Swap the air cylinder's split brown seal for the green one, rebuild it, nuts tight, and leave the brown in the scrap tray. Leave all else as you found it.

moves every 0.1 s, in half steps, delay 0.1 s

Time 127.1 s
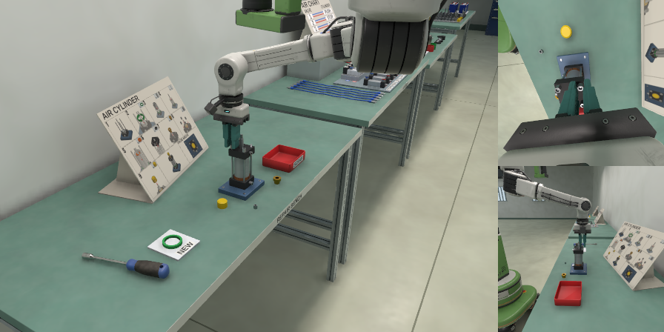C527 R482635545500600500415500553014e559552525

R500498500500612500500
R500500500500612500500
R500500500500612500500e503514496
R502500499500612500500
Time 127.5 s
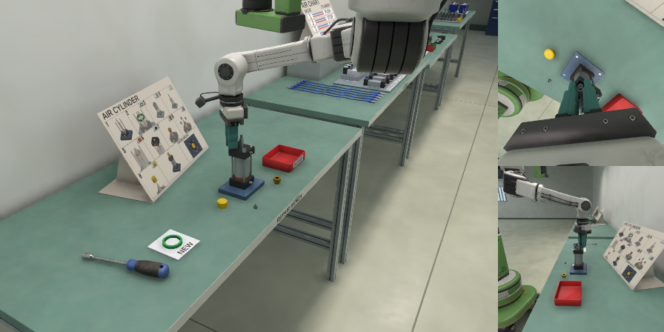C527 R482635546500600500480500598014e559553525

R502500499500612500500
R500498500502610499500
R500500500502610499500
R499500498500612500500
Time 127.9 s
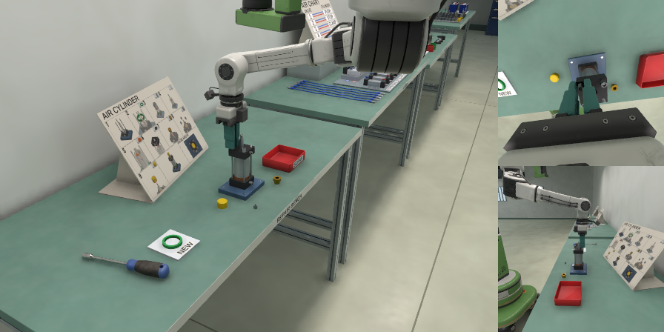C527 R482635546500600500557500582014e560555524

R501500497500612500500
R500498500500612500500e504516495
R500498500500612500500
R500500500500612500500
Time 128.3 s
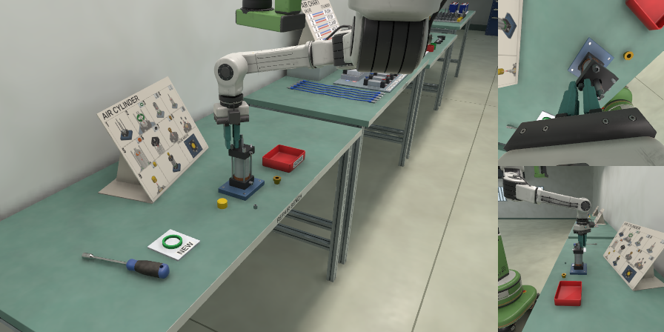C527 R482635545500600500599500516014e560558524

R500500500500612500500
R500500500500612500500
R500498500500612500486
R499500498500612500500
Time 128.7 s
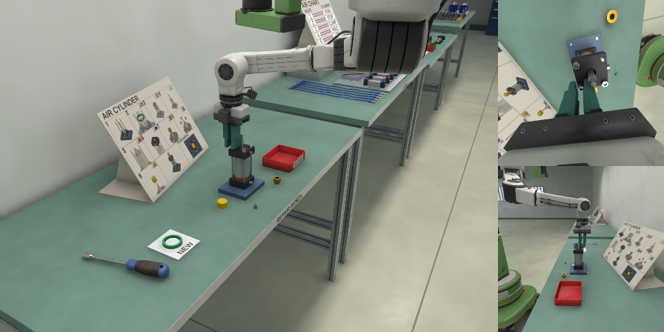C527 R482635546500600500580500440014e560561523

R500500500500604500500e501520493
R500500500500566500500
R500498500502526499500
hold
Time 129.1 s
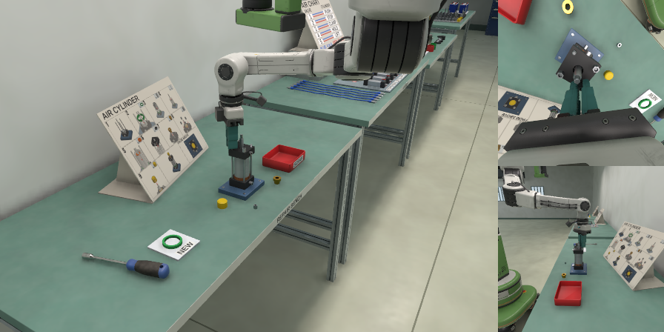C527 R482635545500600499524499403009e561564522

hold
hold
hold
R500498500500456500500
R500498500500410500500
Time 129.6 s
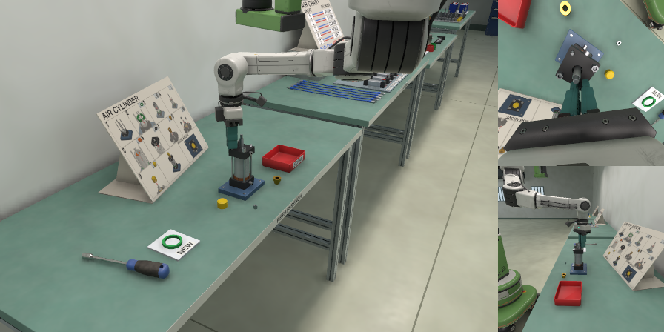C527 R482635545500600500525500403009e561564522

R500498500500390500500
R500498500500388500500
R500498500500388500500
R500498500500388500500
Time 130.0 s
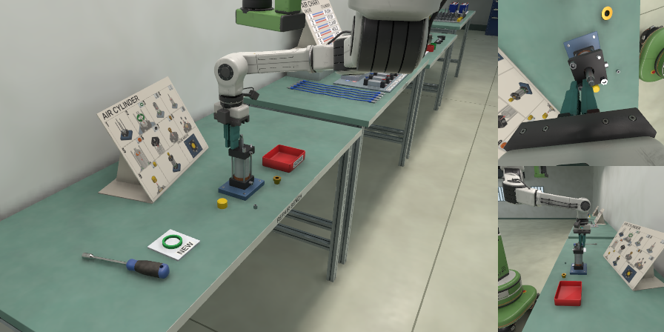C527 R482635545500600500586500449009e560560523

R500498500500388500500
R498498501500388500500
R498498501500388500500e501492502
R498498501500388500500
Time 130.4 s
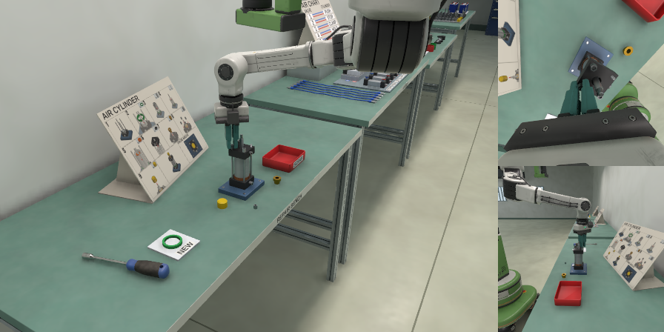C527 R482635545500600500596500527009e560557524

R498498501500388500500
R498498501500388500500
R498498501501390502500
R498498501501388502500
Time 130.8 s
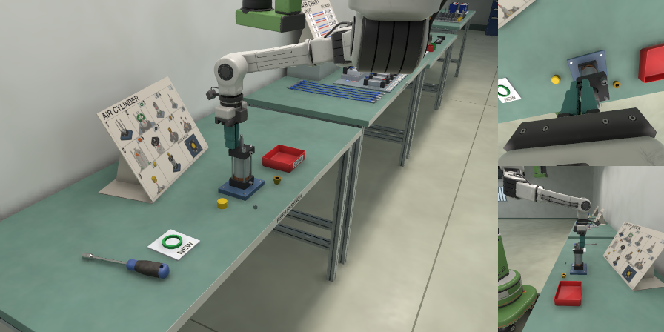C527 R482635545501600500547500588009e559555525

R498498501500388500500
R498498501500388500500
R498498501500388500500
R498498501500388500500e500500500
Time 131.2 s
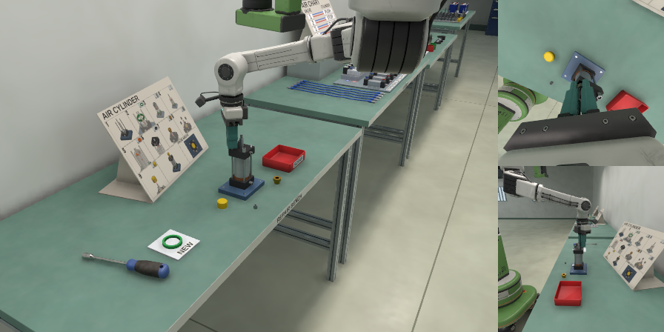C527 R482635545500600500460500592009e559552525

R498498501500388500500
R498498501500388500500
R498498501498388501500
R498498501498388501500
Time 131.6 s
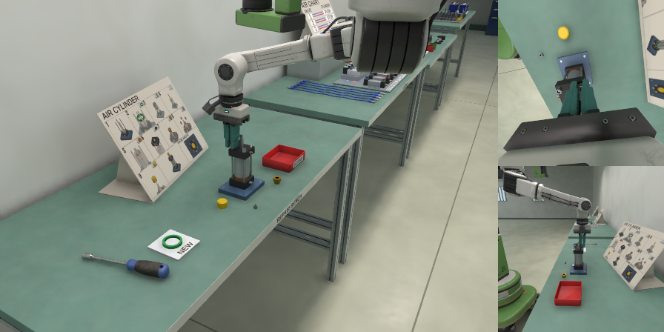C527 R482634545501600500410500544009e559552525

R500498500500388500500
R500498500501390502500
R500498500500390500500
R500498500500396500510
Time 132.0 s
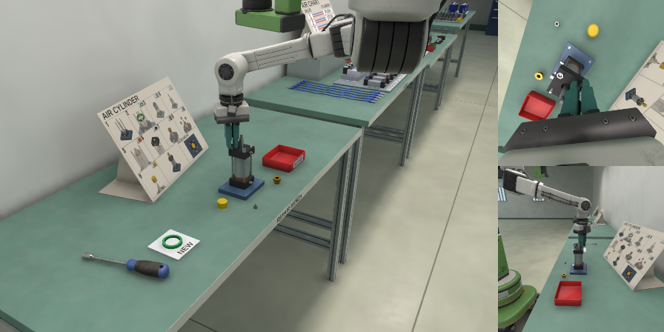C527 R482634545500600500410500457009e558550526

R500498500500432500505
hold
R500500500500496500500
hold
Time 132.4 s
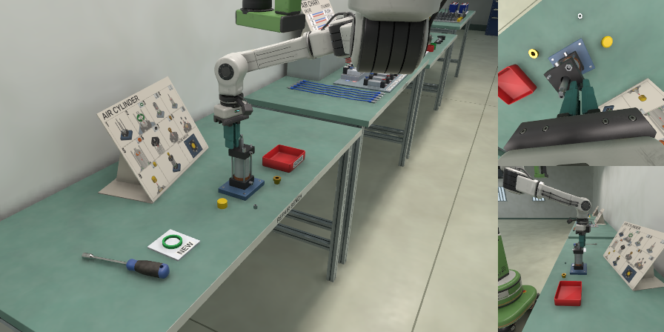C527 R482634545500600500427500432015e558549526

R500500500
R500498500500508500500
R500498500500544500500
R500500500500584500500e504508498
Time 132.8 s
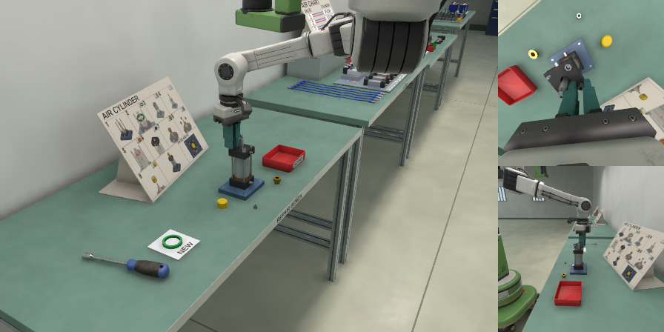C527 R482634545500600500423500436014e558549526

R500500500500606500500
R500500500500612500500
R499498498500612500500
R501500497500612500500
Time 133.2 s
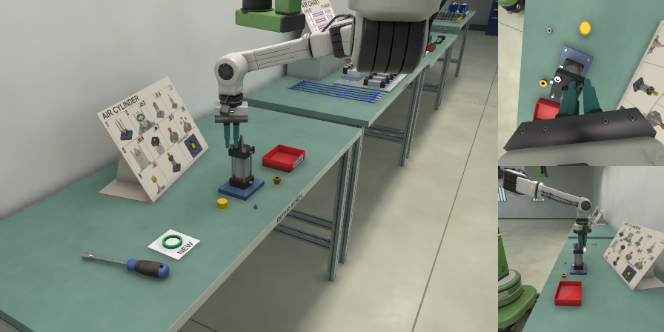C527 R482634545500600500401500515014e558551526

R502500499500612500500e505512497
R500500500500612500500
R500500500500612500500
R500498500500612500500
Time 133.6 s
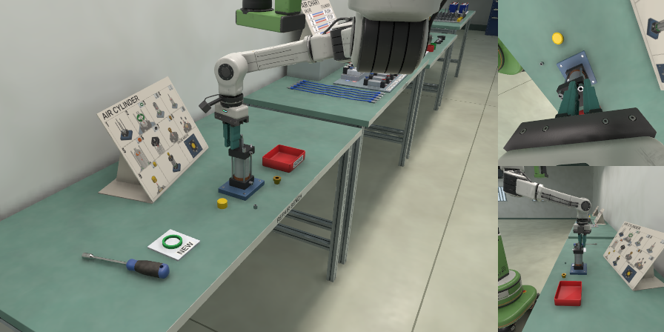C527 R482635545500600500435500576014e559552525

R502498499500612500500
R500500500500612500500
R500500500500612500500
R500500500502612499500e503514496
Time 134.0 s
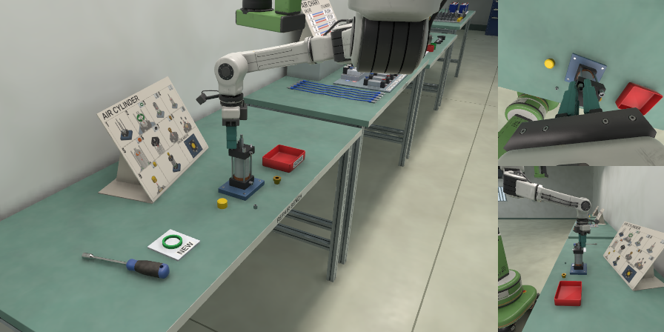C527 R482635545500600499510501600014e559554525

R500498500502612499500
R500498500500612500500
R502498499500612500500
R502500499500612500500
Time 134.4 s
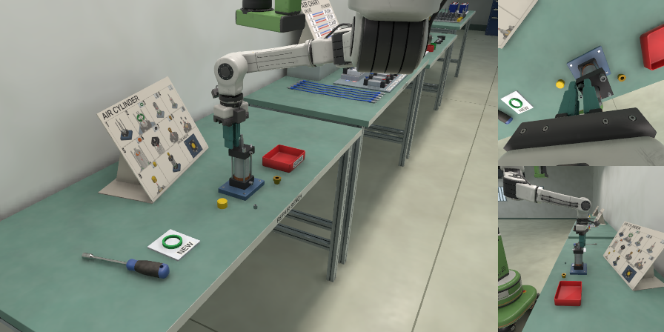C527 R482634545500600500579500562014e560556524

R500500500500610500500
R500500500500612500500
R500498500500612500500
R499500498500612500500
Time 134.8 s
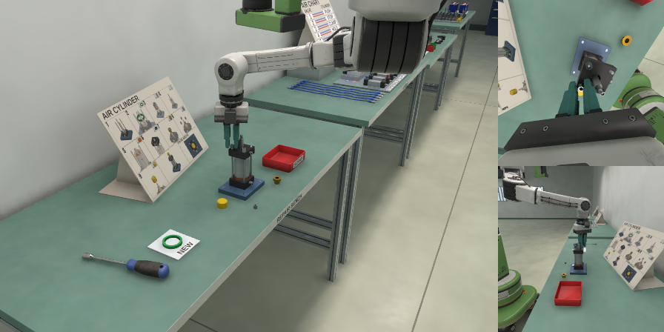C527 R482634545500600500599500486014e560558524

R499500498500612500500e502520495
R500500500500612500486
R500498500500612500500
R500498500502604499500
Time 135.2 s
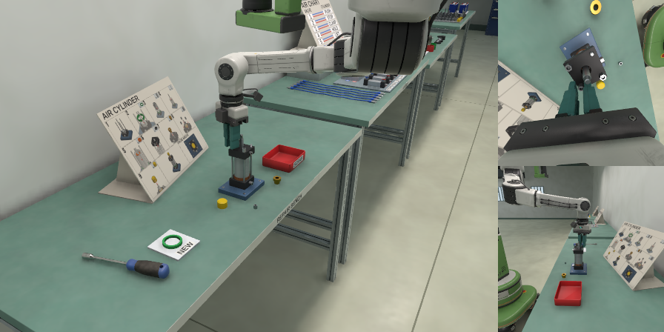C527 R482634545500600500558500419014e561562523

R500500500500566500500
R500500500500526500500
hold
hold
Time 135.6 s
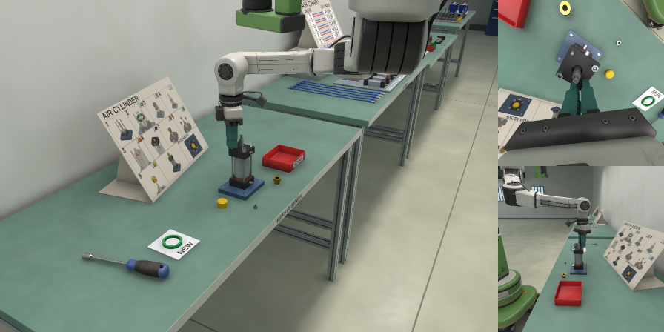C527 R482634545500600500522500402009e561563522

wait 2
R500500500500454500500
R500500500500410500500
R500500500500388500500
R500500500500388500500
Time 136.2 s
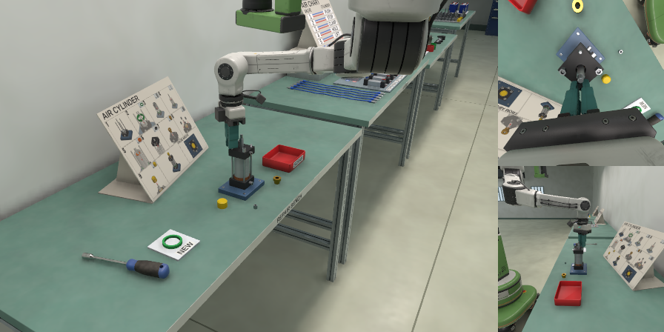C527 R482634545500600500559500419009e560561523

R500500500500388500500
R500500500500388500500
R500500500500388500500
R498500501500388500500
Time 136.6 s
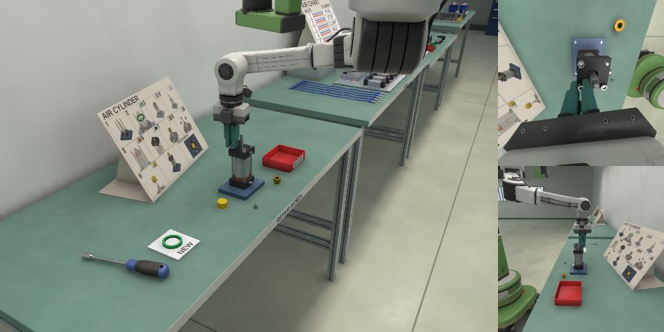C527 R482634545500600500599500487009e560558524

R498500501500388500500e498494501
R498500501501388502500
R498500501501388502500
R498500501501388502500
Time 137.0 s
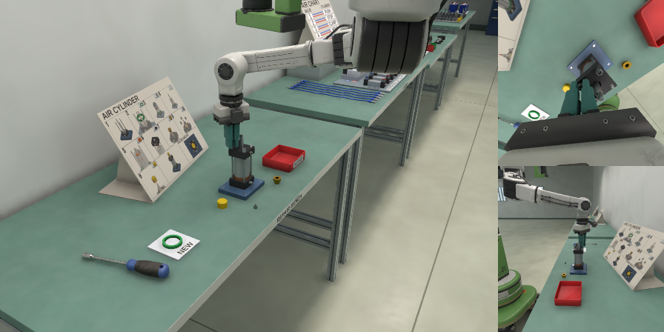C527 R482634545500600500584500554009e560556524

R498500501500388500500
R498500501500388500500
R498500501500388500500
R498500501501388502500
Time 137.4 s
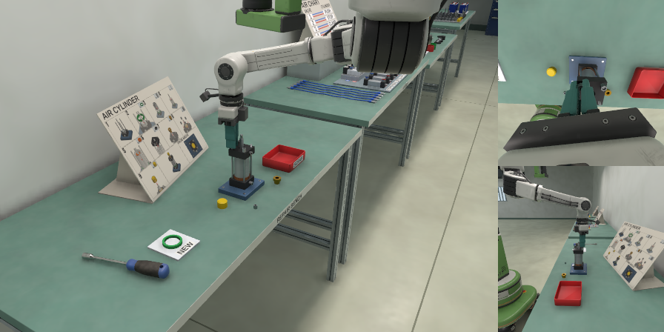C527 R483634545501600500509500600009e559553525

R498500501501388502500
R498500501500388500500e500500500
R498500501500388500500
R498500501500390500500
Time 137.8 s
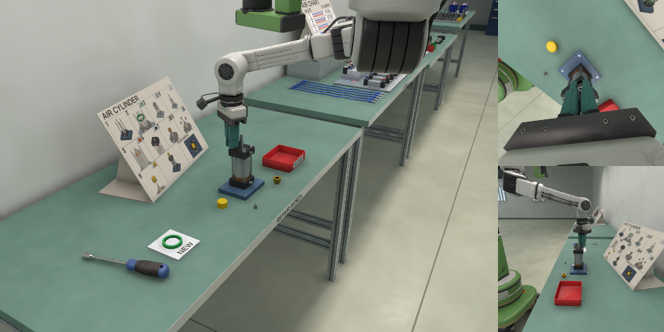C527 R483634545500600500442500581009e559552525

R498500501500390500500
R498500501500388500500
R500500500500388500500
R500500500500388500500
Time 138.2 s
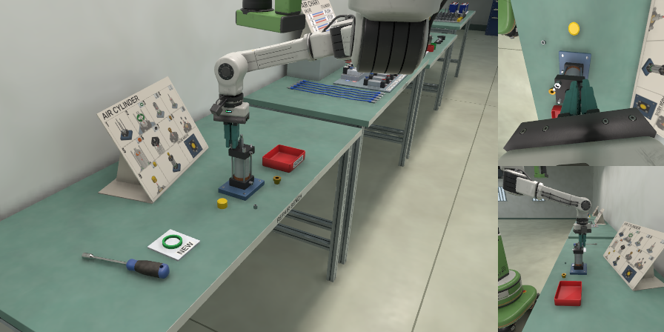C527 R482634545500600500401500515009e559551526

R500500500500388500500
R500500500500394500510
R500500500500432500505
hold
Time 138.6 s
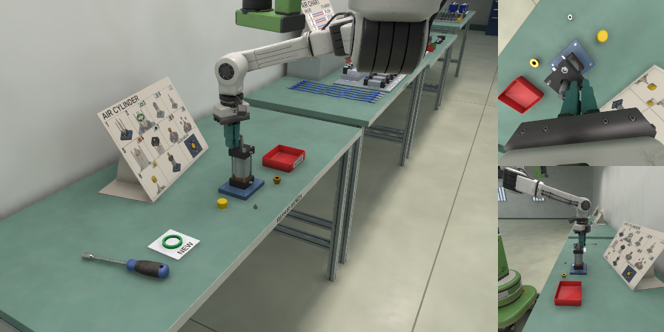C527 R482634545500600500420500440009e558549526

R500500500500496500500
R500500500500506500500
R500498500500542500500
R500498500500582500500e499512498
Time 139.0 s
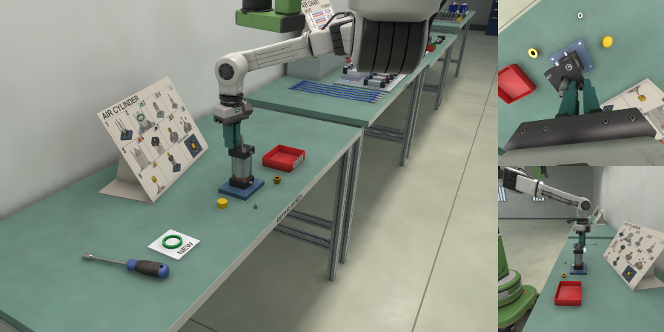C527 R482634545500600500426500432014e558549526

R499500498500602500500
R500500500500606500500
R500500500500606500500
R502500499500606500500
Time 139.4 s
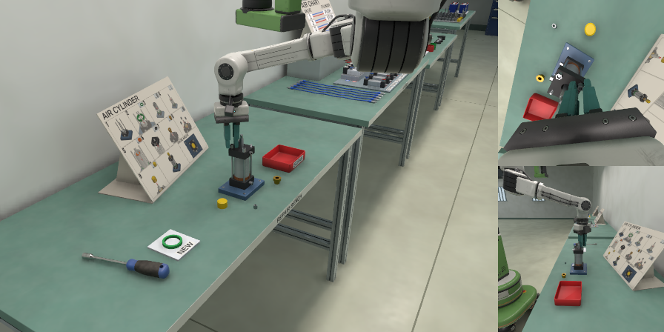C527 R482634545500600500400500491014e559551525

R502500499500606500500
R500498500500606500500
R500498500500606500500
R500498500501604502500
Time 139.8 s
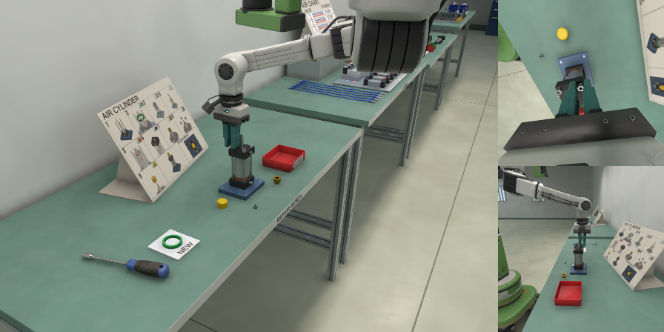C527 R482634545500600500428500570014e559552525

R500500500501604502500
R500500500500606500500e501514497
R500500500500606500500
R502500499500606500500
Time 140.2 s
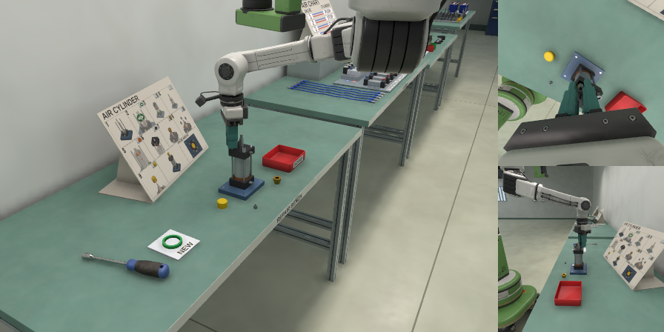C527 R482634545500600500487500599014e559553525

R500498500500606500500
R500498500500606500500
R500500500500606500500
R502500499500606500500
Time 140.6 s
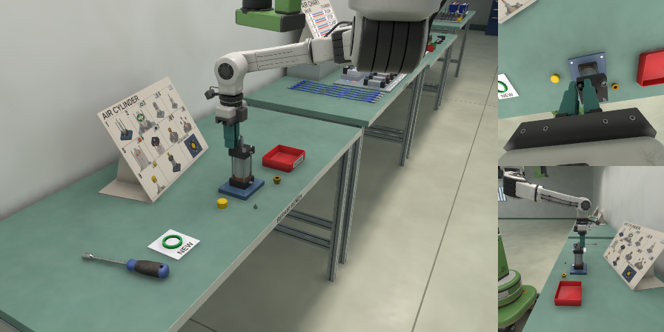C527 R482634545500600500559500581014e560555525

R500500500500606500500
R499498498500604500486
R499498498500604500500e503514496
R500500500500598500500
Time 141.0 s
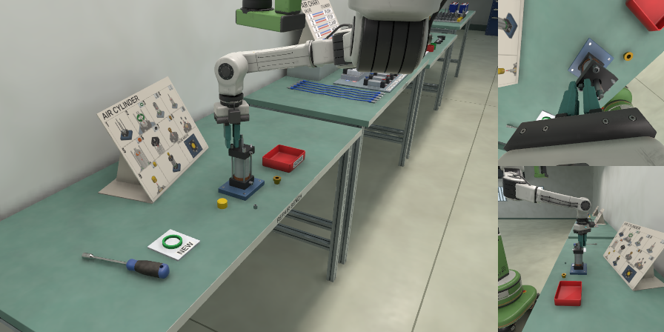C527 R482634545500600500598500518014e560557524

R500500500500564500500
R499500498500526500500
hold
hold
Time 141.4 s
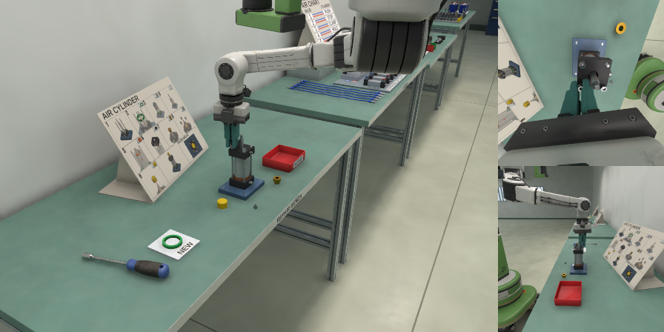C527 R483634546500600500596500471009e560558524

hold
hold
R499500498500456500500
R499500498500414500500
R499498498500396500500
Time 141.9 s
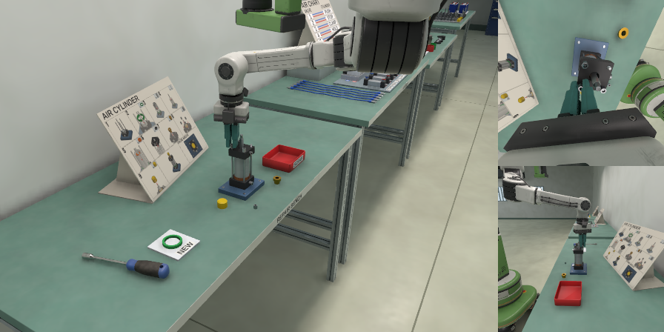C527 R482634546500600500600500490009e560558524

R499498498500396500500
R499498498500394500500
R499498498500394500500
R500498500500396500500e498498501
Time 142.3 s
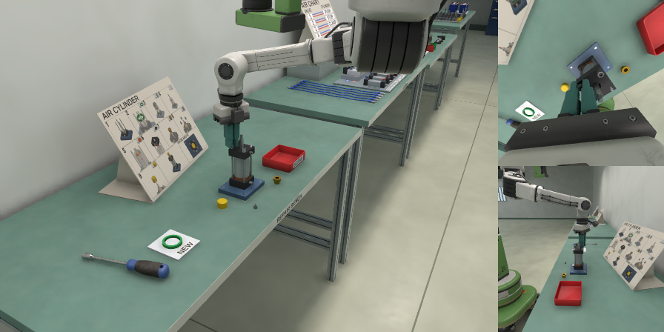C527 R482634545500600500579500561009e560555524

R502498499500396500500
R502498499500396500500
R502496499500394500500
R500496500500394500500
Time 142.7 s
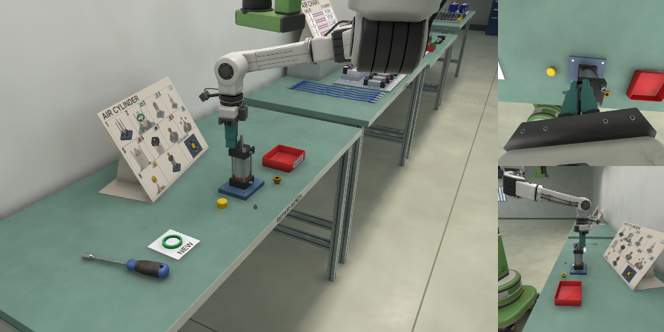C527 R482634545500600500516500599009e560554525

R500496500500396500500
R500496500500396500500
R501496502502396499500
R501496502502396499500
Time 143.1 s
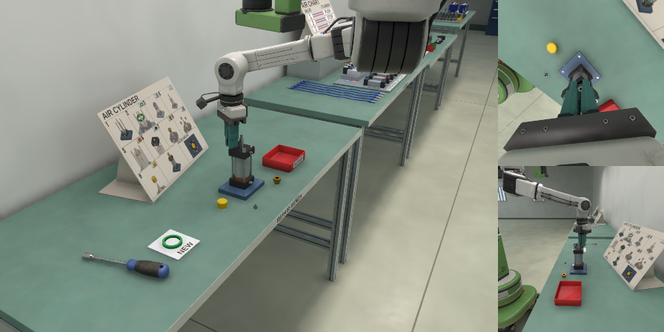C527 R482634545500600500444500583009e559552525

R501496502500394500500
R501494502500394500500
R501494502502396499500e498496501
R499494503502396499500
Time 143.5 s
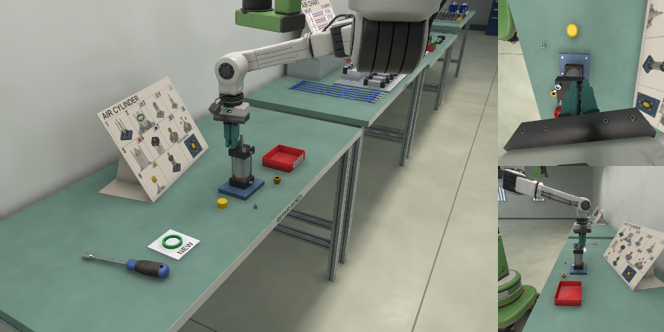C527 R482634545500600499402500521009e559550526

R499494503502402499500
R499496503500436500500
hold
hold
